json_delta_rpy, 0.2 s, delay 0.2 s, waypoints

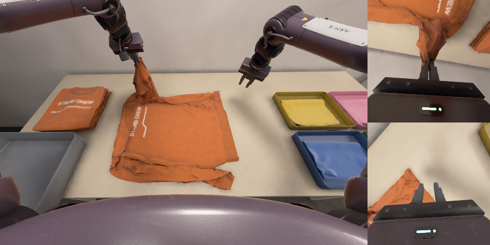R 656 -311 163, 26 0 -96, -48 -87 -13, 26. L 694 200 270, 45 0 -89, -9 99 -5, 3. Base. Head 0 55. Camera 127 -14 590, 57 1 -82, 0 -100 -1

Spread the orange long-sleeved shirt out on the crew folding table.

{"right": {"position": {"x": 0.2, "y": 0.7, "z": -0.4}, "rotation": {"roll": -0.1, "pitch": -0.1, "yaw": 0.1}}, "left": {"position": {"x": 55.0, "y": 19.9, "z": -20.0}, "rotation": {"roll": -0.9, "pitch": -6.7, "yaw": 1.9}, "grip": 0.00}, "base": {"forward": 0.1, "left": -0.2, "turn_left": 0.0}}
